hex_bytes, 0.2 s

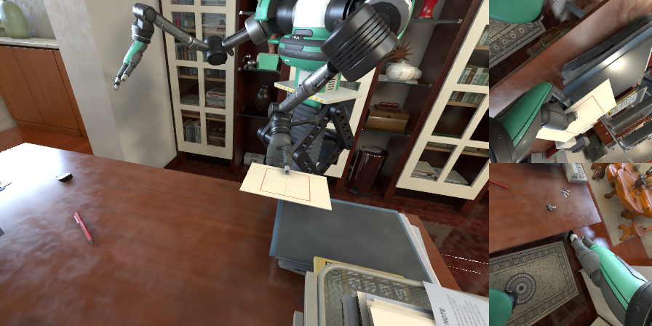R -357 189 879, 32 94 13, -88 34 -33, 30, tips 55 104 75, 27 144 96, 5 153 102, -18 145 97, -39 118 91. L 126 322 500, -11 0 -99, -10 -100 1, 0, tips 16 -40 124, 21 -52 126, 4 -50 125, -12 -49 121, -27 -47 109. Camera 446, 2 51 86, 100 -5 0

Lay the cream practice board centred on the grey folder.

7FF800800800800800B088008008008008008008008008008008008007FC8127F09FB7D2942800800800FFF800800800800800800800800800800800800800800800
